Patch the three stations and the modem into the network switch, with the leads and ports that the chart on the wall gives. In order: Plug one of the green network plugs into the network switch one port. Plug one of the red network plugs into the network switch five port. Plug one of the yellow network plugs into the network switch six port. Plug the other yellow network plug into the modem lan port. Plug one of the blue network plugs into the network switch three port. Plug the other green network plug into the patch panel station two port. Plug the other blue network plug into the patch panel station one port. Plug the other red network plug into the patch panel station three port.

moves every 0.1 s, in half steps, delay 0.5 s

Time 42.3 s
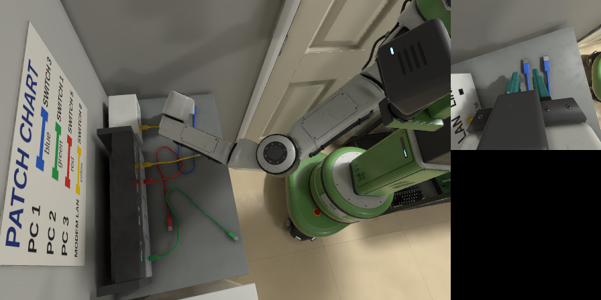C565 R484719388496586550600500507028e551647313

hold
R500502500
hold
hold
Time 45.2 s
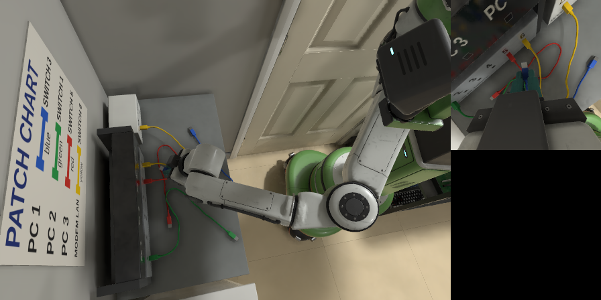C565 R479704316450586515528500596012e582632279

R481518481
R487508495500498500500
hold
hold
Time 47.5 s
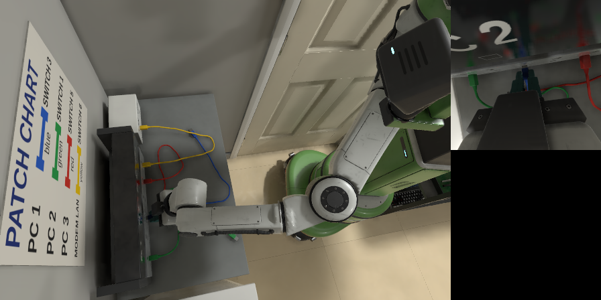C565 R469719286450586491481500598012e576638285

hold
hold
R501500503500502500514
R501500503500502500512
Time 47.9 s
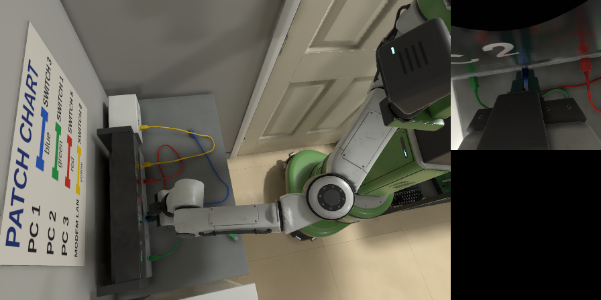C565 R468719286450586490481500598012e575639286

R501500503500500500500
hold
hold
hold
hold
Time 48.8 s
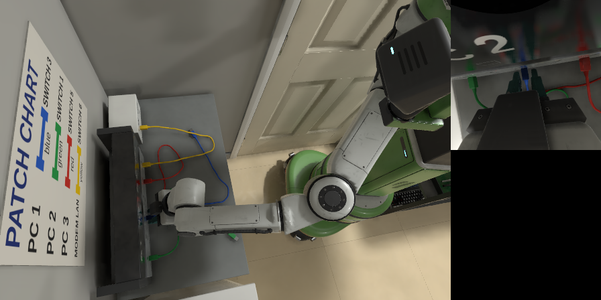C565 R468719286449586490481500598024e575639286

R535470498500480500500
R541480495500466500504
R546494491501454498500
R546502486500446500500
R546504486500444500500e509508500
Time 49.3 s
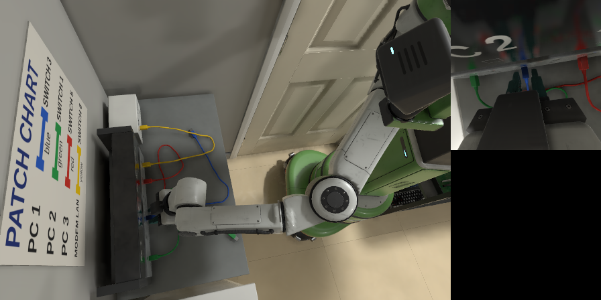C565 R469716286449586490481500598024e576638284

R547504489500444500500e503510504
R549504490501444498500e502514505
R549506490501444498500e498518508
R547506489499444497500e497518510
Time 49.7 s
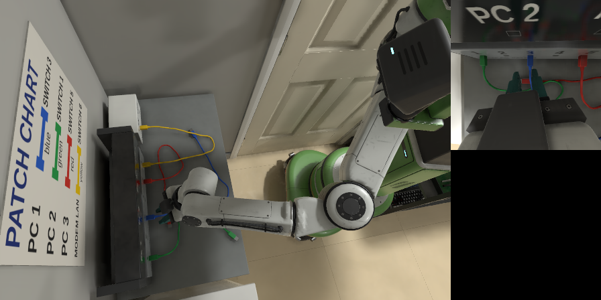C565 R477712285453586479460500591028e582634280

R548506491498444499500e496518512
R551504493500444500500e499518511
R552504492500444500500e499518511
R552508492501444498500e499520511
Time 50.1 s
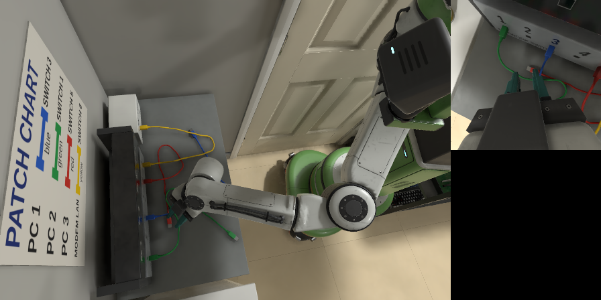C565 R487713282465586463427499568028e584637280

R551506493501444498500e499520511
R553504494500444500500e502520510
R553504494500444500500e503520511
R553506494501444498500e503520511
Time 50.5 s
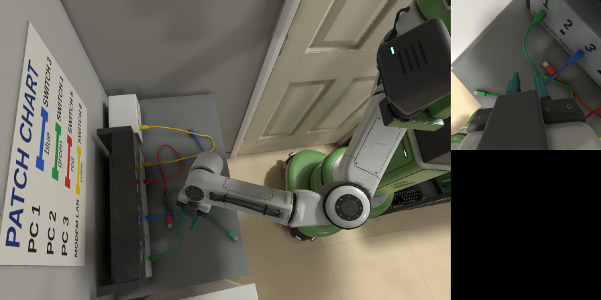C565 R499714280485586451404499528028e584642283

R549506497501444498500e503520511
R549506497500444500500e506520510
R549506497500444500500e510520510
R551506498500444500500e511520508
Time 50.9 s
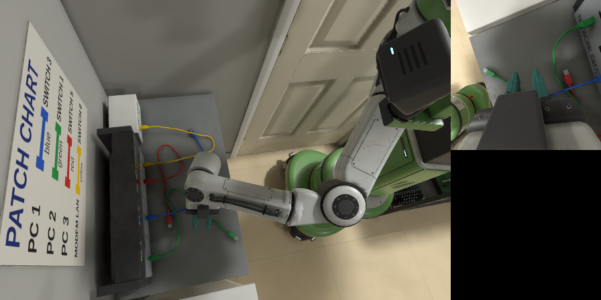C565 R509716278504586449400500492028e584645284

R543506500500450500500
R534504500500460500500
R522502501500474500500
hold
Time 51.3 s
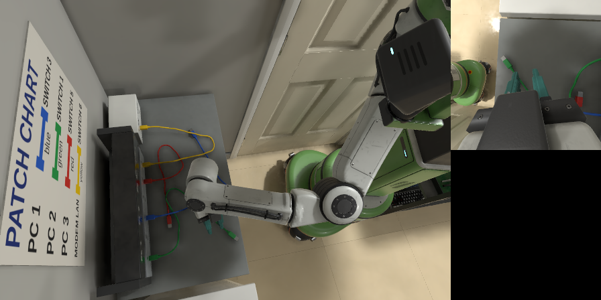C565 R519717277524586456412500453028e586649287

hold
hold
R507520495500498500500
R515540490500496500500
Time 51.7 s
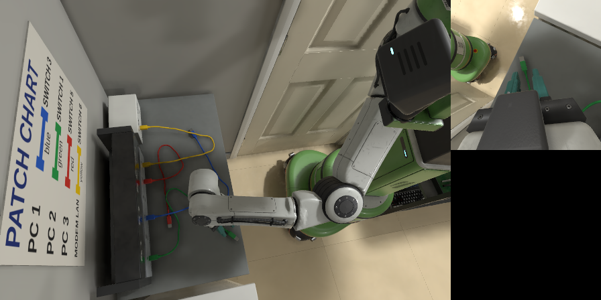C565 R529718277538587468436500423028e589654288

R515544490500496500500
R509534491500498500500
R505524496
R504514497500500500471
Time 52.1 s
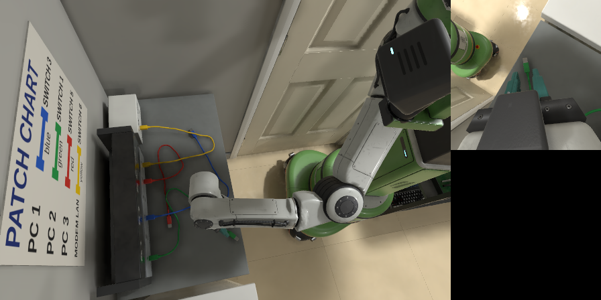C565 R530719277539587469438500421028e589654289

hold
R500502500
hold
hold
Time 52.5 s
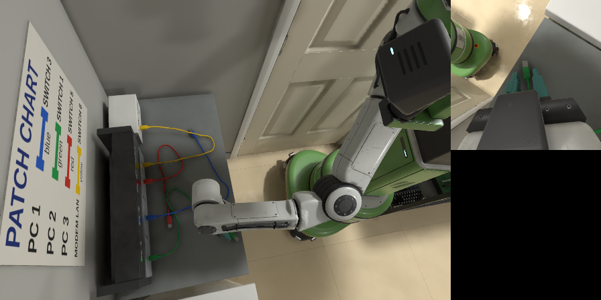C565 R532727275540587470441500420028e590657290

R500500500
R500498500
R497484501e498488492
R493468501500506500500
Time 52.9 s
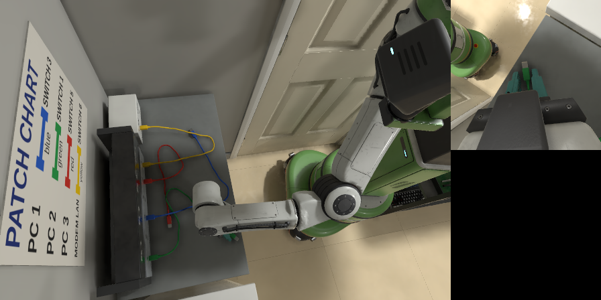C565 R533728275540587470441500420022e590658291

R483460502500520500500
R475462505500532500500
R465466502500544500500
R459470501501552498500
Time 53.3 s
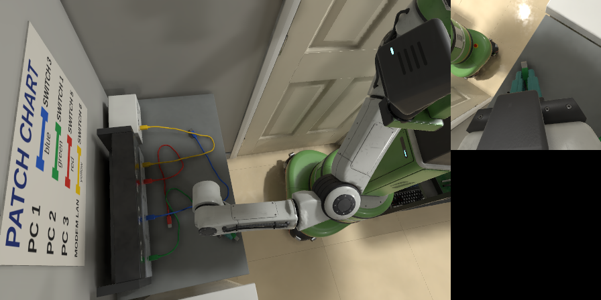C565 R533728275540586470440500420012e590658291

R456474501498554499500e489470483
R453474502500554500500e492468482
R453476502500556500500e498470483
R455476503500556500500e500472484
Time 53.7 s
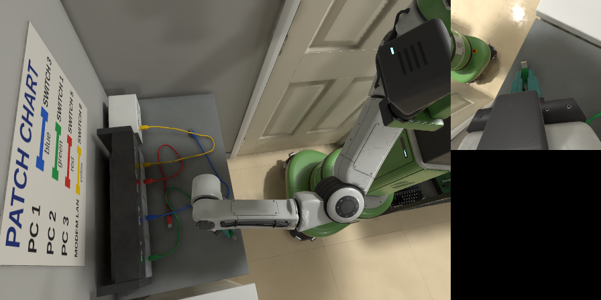C565 R529721275536587465431500428012e590654288

R456476506500554500500e502472483
R455474508502554501500e502472483
R453474507500556500500
R454474505499556502500
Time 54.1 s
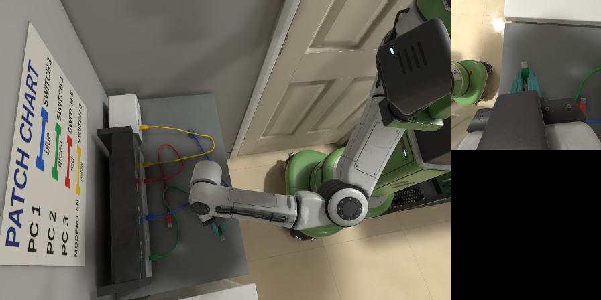C565 R520716276521586454408500460012e588648285

R453474507499554502500
R455474508500554500500e506470485
R455474508502554501500e507468483
R457474509502554501500e508470484
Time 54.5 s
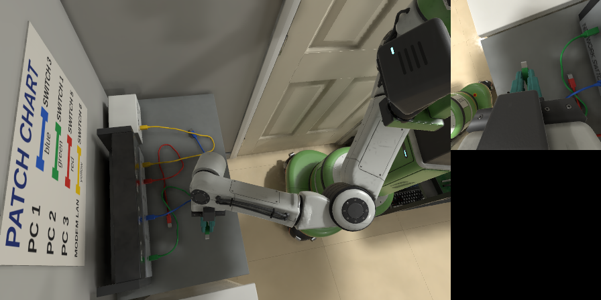C565 R510710277501586449400500499012e588642281

R459474510500556500500e508474486
R458474511499556502500e507472488
R458474511499556502500
R457474513502554501500
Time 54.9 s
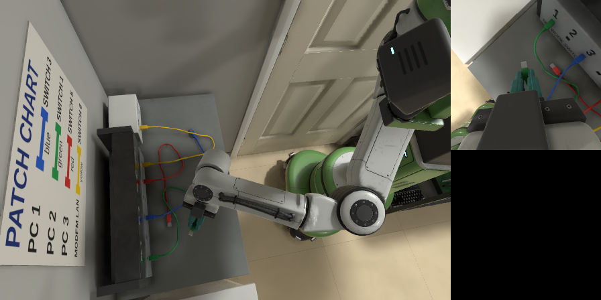C565 R499704278478586454410501544012e589634277

R458474511502554501500
R459476510500554500500
R458480507499546502500
R459484505499534502500e478490504
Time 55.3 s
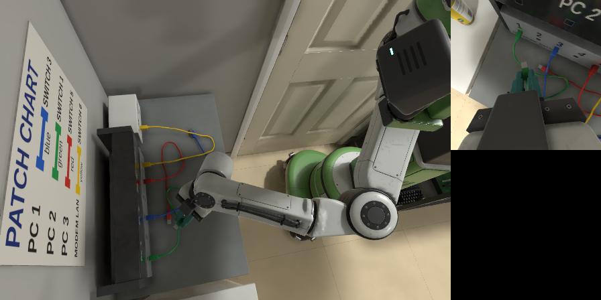C565 R490699281461586466435500576012e590629275

R465490502500520500500e476492507
R475494500500508500500e478496507
R487500500
hold
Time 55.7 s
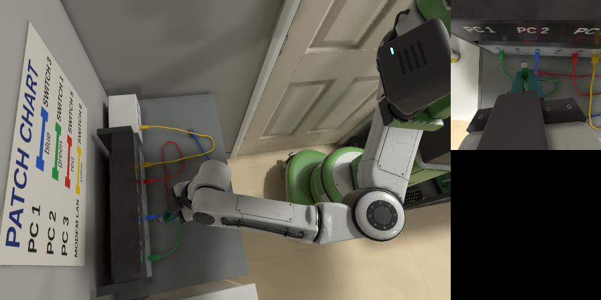C565 R481694283451586484469500595012e588626274

R500498500
R502498501500502500500
hold
R500500500
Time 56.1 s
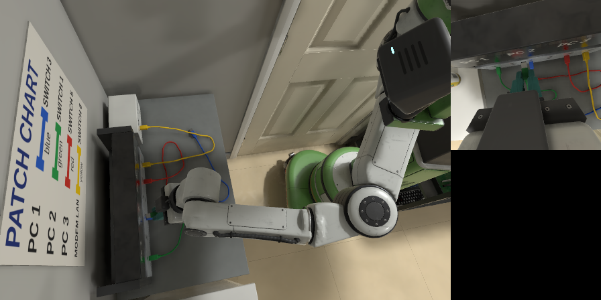C565 R474692283449586490481500598012e584625276

hold
R497500501501500498500
R494500499502498496500
R492502498
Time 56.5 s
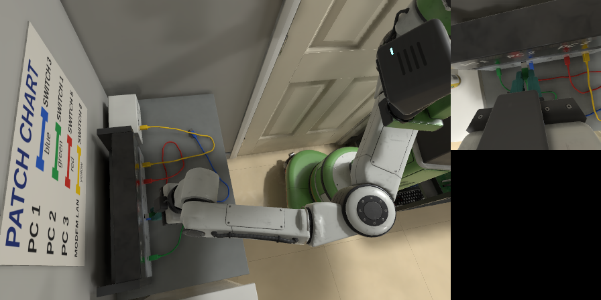C565 R474692283449586490481500598012e584625276

R492500498499500497500
R490498497
R486498497
R483500498
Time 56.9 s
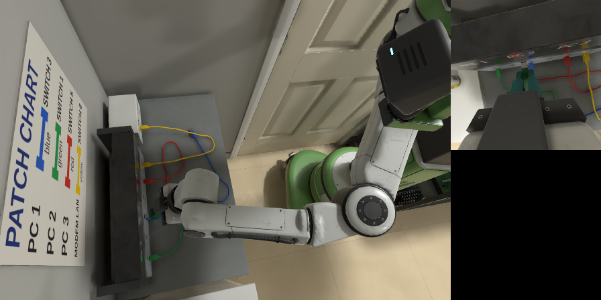C565 R474692283449586491482500598012e584625276

R482500495
R482500495
R481502497
R488502498
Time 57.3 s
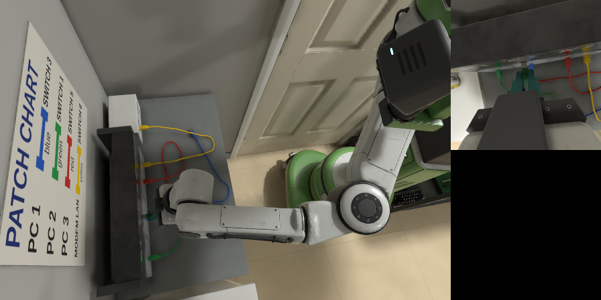C565 R472693282451587491481500598012e580625277

R500500500
R504500502
hold
R504500502
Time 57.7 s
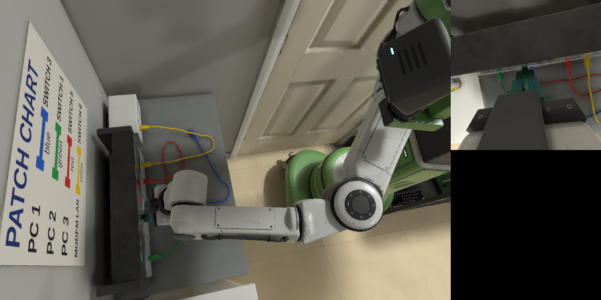C565 R469693282452587491481500598012e578625278

hold
hold
R504500502500500500514
R504500502500500500512
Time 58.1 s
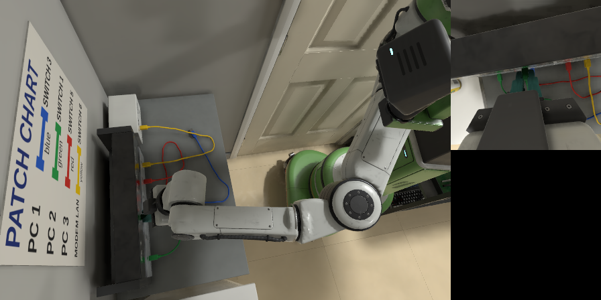C565 R469693282451587490481500598012e578625278

hold
hold
hold
hold
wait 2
